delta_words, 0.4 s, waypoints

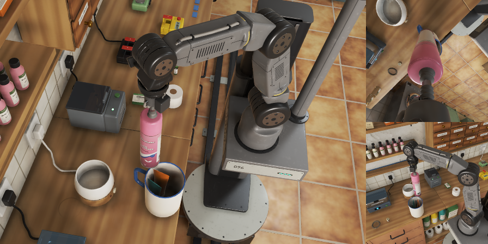R -7 781 589, 0 100 0, 67 0 74, 0. Camera 1169, 7 80 59, 100 -9 0

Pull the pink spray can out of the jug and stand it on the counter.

R left 59 down 41 away 60 tipaway 0
